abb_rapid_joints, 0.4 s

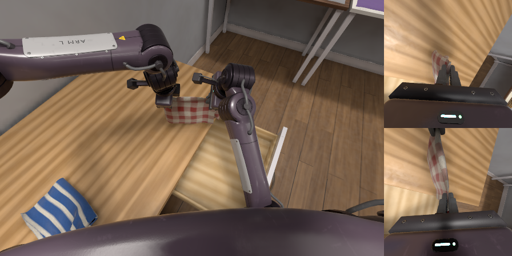R joints 10 -7 -12 113 16 -95 -86, 548 -111 990, 46 20 -87, 89 -20 42, 4. L joints 98 19 -104 93 -71 -19 65, 568 37 994, 44 1 -90, 89 -15 44, 9. Torso joints 780. Base. Head -6 57. Camera 125 -7 1477, 54 -5 -84, -10 -100 0
T_ROB_R: MoveAbsJ [10.2,-6.8,-11.6,112.9,16.3,-94.9,-85.7], vmax, fine, tool0;
T_ROB_R: g_MoveTo 3.7;
T_ROB_L: MoveAbsJ [97.5,18.6,-104.1,92.8,-71.0,-19.0,64.7], vmax, fine, tool0;
T_ROB_L: g_MoveTo 8.8;
Set_torso [779.9];
Set_base [0.0,0.0,0.0];
Set_head [-5.7,57.2];

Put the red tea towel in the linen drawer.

T_ROB_R: MoveAbsJ [10.1,-6.9,-11.4,112.8,16.2,-94.8,-85.9], vmax, fine, tool0;
T_ROB_R: g_MoveTo 0.0;
T_ROB_L: MoveAbsJ [97.5,18.4,-104.1,92.6,-70.9,-18.9,64.6], vmax, fine, tool0;
T_ROB_L: g_MoveTo 5.2;
Set_base [12.9,1.7,-6.6];
